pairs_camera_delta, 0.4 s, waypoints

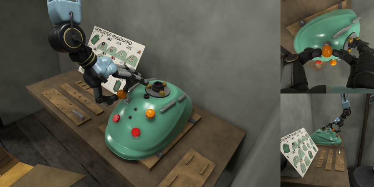R -70 3 736, 51 58 63, 76 -65 -2, 28, tips 0 -27 158, 30 95 176, 0 24 160, -30 96 176. Base. Camera 626, 7 -82 -57

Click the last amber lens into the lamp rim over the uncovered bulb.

position x=+7 y=+9 z=+10 rotation rx=-0.1 ry=+0.0 rz=+0.0 grip=-15 thumb thumb_x=+0 thumb_y=+4 thumb_z=-2 index index_x=+0 index_y=+0 index_z=+0 middle middle_x=+0 middle_y=-7 middle_z=-3 ring ring_x=+0 ring_y=+0 ring_z=+0 | base forward=+0 left=+0 turn_left=+0.0
